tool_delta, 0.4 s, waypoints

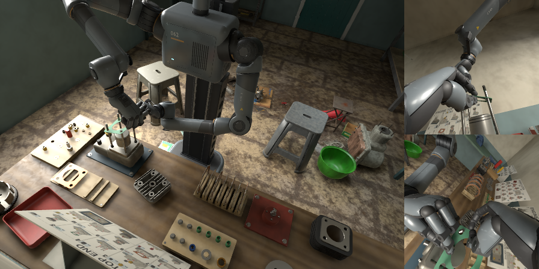R -208 647 640, -14 99 -2, 85 11 -51, 0, tips 17 38 106, 24 52 110, 6 44 68, -13 41 60. L -231 664 688, -68 17 -71, -7 95 30, 0, tips 17 -41 123, 24 -54 125, 6 -44 70, -13 -40 62. Base. Camera 832, 7 72 69, 100 -9 0

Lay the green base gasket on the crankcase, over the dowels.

R494484461500500501522t500481503i502521500m500500506r500499506 L499501500498501491500t501499500i500503499m500500498r500499498 B500500500
